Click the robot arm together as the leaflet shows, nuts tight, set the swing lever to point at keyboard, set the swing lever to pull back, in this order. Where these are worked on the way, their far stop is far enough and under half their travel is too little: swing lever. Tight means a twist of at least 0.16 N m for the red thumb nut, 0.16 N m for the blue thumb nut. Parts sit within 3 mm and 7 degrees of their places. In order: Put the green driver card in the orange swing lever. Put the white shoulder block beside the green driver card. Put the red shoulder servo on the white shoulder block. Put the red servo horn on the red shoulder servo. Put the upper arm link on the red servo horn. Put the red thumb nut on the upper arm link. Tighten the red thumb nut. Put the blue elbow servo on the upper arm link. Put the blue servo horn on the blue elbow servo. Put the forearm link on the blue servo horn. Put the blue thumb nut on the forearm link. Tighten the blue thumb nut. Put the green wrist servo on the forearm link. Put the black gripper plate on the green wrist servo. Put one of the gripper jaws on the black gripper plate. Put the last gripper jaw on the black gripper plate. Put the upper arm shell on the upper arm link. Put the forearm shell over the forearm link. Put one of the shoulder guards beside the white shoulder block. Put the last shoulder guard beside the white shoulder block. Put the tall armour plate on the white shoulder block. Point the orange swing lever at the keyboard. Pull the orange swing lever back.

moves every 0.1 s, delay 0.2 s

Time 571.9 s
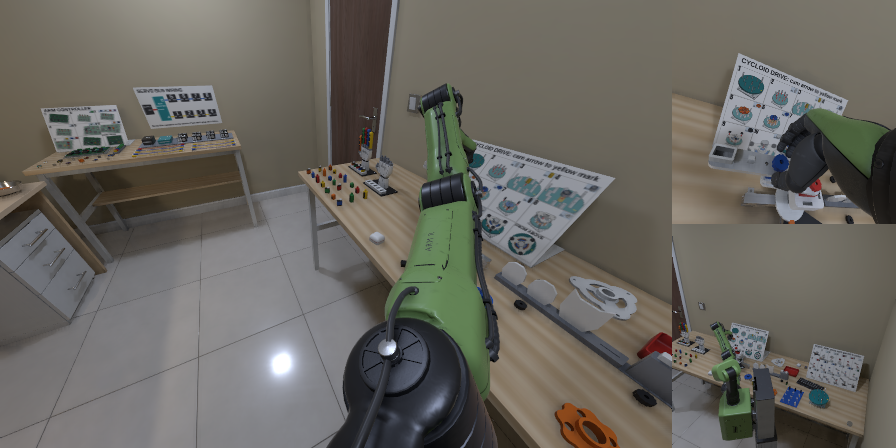C535 R589565419501599514599497512033t514523624i524570626m506570625r490542560e554552343 E440535

R500498502494483500500r500499504
R500498503488468499500
R501499502486459500500
R500499502488456501500
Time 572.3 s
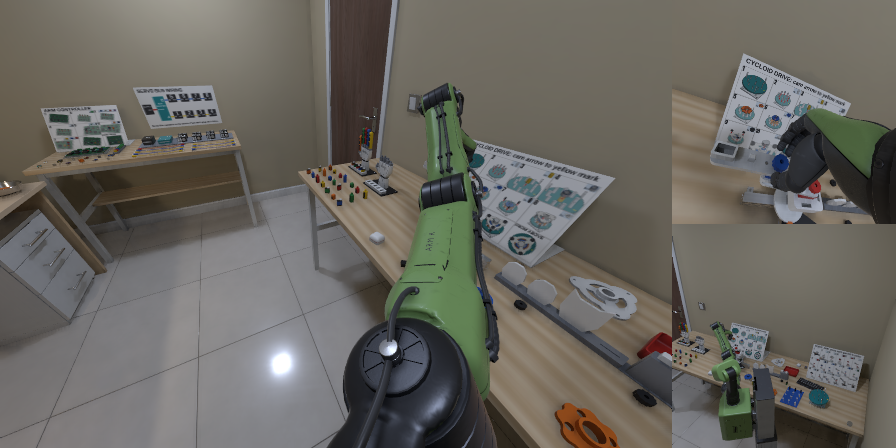C535 R589565419500600508596498528033t515523624i524571626m506571626r490540566e554552343 E440535

R501499502493455503500
R501499501497456504500
R501499500502456505500
R500500498505455504500
